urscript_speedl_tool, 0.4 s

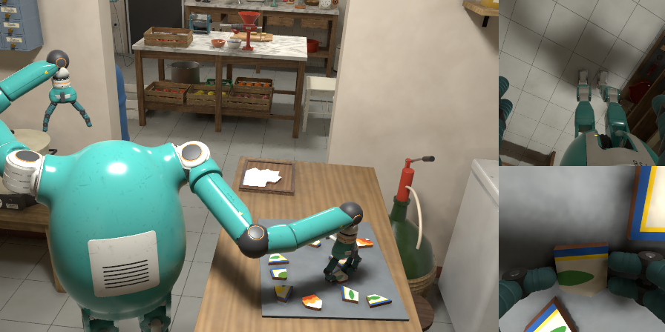R 325 976 1153, 0 100 0, 79 0 62, 42, tips 0 -30 129, 12 29 131, -12 29 131. L -628 679 1578, 0 100 0, 95 0 32, 126, tips 0 75 145, 12 -74 147, -12 -74 147. Base. Camera 993, 2 46 89, 100 -4 0

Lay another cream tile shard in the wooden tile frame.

speedl(in_tool([0.000, 0.001, 0.003, 0.00, 0.00, 0.00]), a=5) # right
rq_move(208) # right
set_thumb([0.000, 0.001, -0.001]) # right
set_index([0.000, -0.003, -0.003]) # right
set_middle([0.000, -0.003, -0.002]) # right
speedl(in_tool([0.000, 0.000, 0.000, 0.00, 0.00, 0.00]), a=5) # left
rq_move(0) # left
set_thumb([0.000, 0.000, 0.000]) # left
set_index([0.000, 0.000, 0.000]) # left
set_middle([0.000, 0.000, 0.000]) # left
set_base([0.000, 0.000, 0.000])
